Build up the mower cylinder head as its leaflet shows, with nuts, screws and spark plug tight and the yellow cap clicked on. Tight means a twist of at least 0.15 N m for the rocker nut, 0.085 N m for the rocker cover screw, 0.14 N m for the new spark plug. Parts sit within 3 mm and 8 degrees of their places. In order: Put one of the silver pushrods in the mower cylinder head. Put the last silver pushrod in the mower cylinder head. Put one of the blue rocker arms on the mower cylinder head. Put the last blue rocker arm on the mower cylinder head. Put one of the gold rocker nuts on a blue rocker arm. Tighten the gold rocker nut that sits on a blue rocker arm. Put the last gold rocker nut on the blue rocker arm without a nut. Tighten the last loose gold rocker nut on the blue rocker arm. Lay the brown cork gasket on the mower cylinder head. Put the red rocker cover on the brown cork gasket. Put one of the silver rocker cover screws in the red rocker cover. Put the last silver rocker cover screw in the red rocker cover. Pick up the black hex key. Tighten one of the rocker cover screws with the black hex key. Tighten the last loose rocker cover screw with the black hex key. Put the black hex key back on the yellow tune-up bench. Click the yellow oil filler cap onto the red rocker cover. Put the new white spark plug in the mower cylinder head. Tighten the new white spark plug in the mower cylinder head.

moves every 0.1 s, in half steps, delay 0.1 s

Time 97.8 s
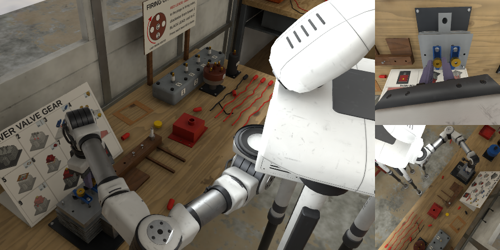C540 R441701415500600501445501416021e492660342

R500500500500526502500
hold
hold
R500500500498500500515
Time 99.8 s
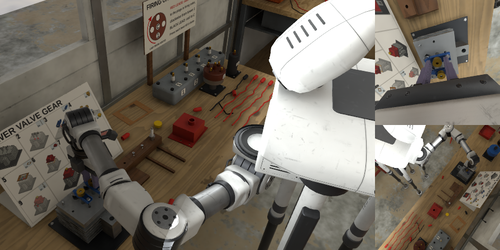C540 R441700414500600500592500461030e495648343

R500500500500384500500
R500500500500384500500
R500500500500386500500e506486500
R500500500502386500500e502496500
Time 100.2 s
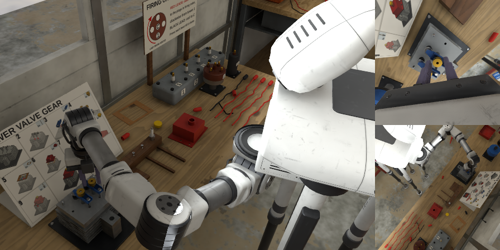C540 R441700414500600499589500545030e496642344

R498502500500384500500e500502498
R500500500500384500500e500504498
R500500500500386502500
R500500500500386500500e500502498
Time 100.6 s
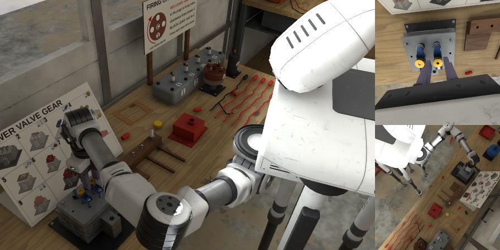C540 R441701415500600500524500597030e497641344

R500498500500384500500e498504500
R500500500500384500500e496510500
R502500500500384500500e498504500
R500500500500386500500
